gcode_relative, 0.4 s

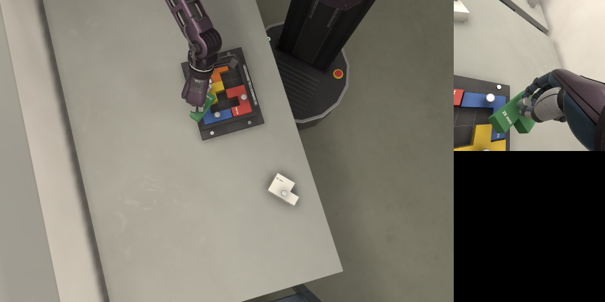R 509 -178 119, -2 -3 -100, 98 20 -2, 8, tips 13 32 105, 20 55 105, 3 50 103, -7 27 57, -16 28 52. Base. Camera 745 32 1130, -14 -8 -99, -48 88 0

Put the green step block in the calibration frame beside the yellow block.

G91 G1 X-40.8 Y38.0 Z-7.4 A-0.8 B-0.6 C-27.8 S0.0
